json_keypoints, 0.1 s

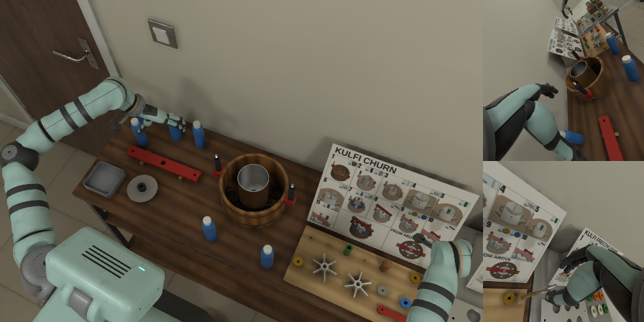R 551 -617 248, 0 0 -100, 82 -57 0, 44, tips 12 11 105, 18 67 105, 4 68 106. L 557 244 294, 0 0 -100, -48 88 0, 81, tips 13 26 94, 18 -105 94, 4 -105 95. Base. Camera 24 -319 1352, 44 25 -86, 43 -90 -4
{"right": {"points": [550.9, -617.1, 367.9, 525.0, -598.4, 247.9, 577.5, -634.9, 248.0], "thumb": [12.5, 11.0, 104.6], "index": [17.7, 67.4, 105.3], "middle": [3.8, 67.8, 105.6]}, "left": {"points": [556.5, 243.5, 413.7, 532.5, 288.1, 293.8, 580.6, 199.7, 293.6], "thumb": [12.6, 26.5, 93.8], "index": [17.9, -105.3, 93.9], "middle": [3.8, -105.4, 94.8]}, "base": [0.0, 0.0, 0.000]}

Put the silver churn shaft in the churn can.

{"right": {"points": [549.5, -630.6, 367.5, 524.1, -612.0, 247.3, 575.9, -649.8, 247.6], "thumb": [12.6, 10.9, 104.6], "index": [17.7, 67.5, 105.3], "middle": [3.8, 67.9, 105.6]}, "left": {"points": [556.4, 243.9, 413.9, 532.5, 288.4, 294.0, 580.6, 200.0, 293.8], "thumb": [12.3, 26.2, 94.1], "index": [18.0, -105.6, 93.4], "middle": [3.8, -105.4, 94.7]}}
